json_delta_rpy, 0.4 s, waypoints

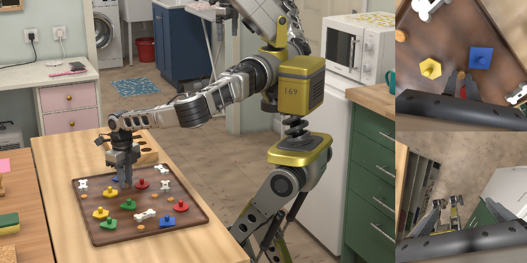R 378 -278 346, 0 0 -100, 0 -100 0, 110. L 313 504 22, 0 0 -100, -8 -100 0, 20. Base. Camera -745 1698 800, 51 -78 -36, -84 -54 -3

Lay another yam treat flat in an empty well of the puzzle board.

{"right": {"position": {"x": 0.2, "y": 0.2, "z": -0.1}}, "left": {"position": {"x": 2.7, "y": -4.2, "z": 25.0}, "rotation": {"roll": 0.0, "pitch": 0.0, "yaw": -0.5}, "grip": 0.14}}
